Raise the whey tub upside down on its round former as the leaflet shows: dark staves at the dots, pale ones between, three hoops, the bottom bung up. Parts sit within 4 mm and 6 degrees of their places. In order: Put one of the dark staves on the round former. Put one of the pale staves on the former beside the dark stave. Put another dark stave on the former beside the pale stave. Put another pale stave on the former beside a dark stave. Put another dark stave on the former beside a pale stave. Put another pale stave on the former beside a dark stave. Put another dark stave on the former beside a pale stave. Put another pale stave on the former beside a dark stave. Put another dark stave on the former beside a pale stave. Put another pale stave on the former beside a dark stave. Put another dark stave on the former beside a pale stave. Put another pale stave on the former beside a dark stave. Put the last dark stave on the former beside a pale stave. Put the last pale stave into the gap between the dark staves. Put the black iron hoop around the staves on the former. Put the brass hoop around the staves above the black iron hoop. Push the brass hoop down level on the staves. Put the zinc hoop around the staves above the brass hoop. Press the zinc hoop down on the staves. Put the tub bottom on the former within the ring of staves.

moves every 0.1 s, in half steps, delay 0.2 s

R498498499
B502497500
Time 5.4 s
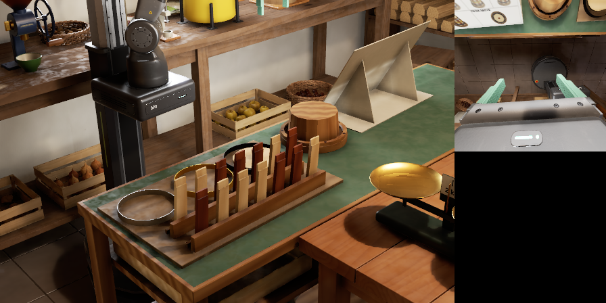C527 R530649802500600500429500429110e443564820

B507490498
R497500497 B513480496
B519470495
B525461494
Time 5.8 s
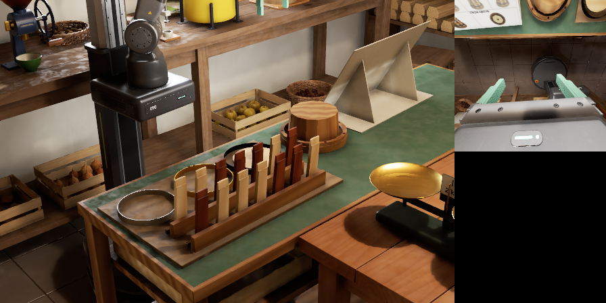C527 R529649797500600500429500429110e442564815

B530454492
B533449491
B535446491
B536445491
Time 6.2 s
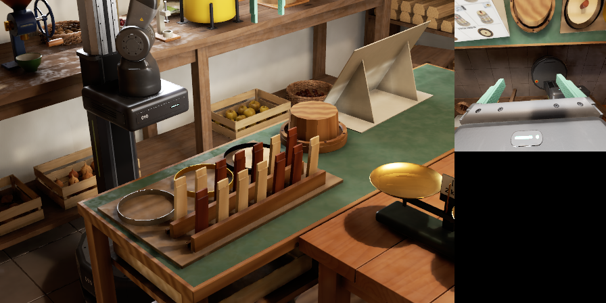C527 R523649772500600500428500431110e437564792

B535445491
B533448491
B531452492
B527459493
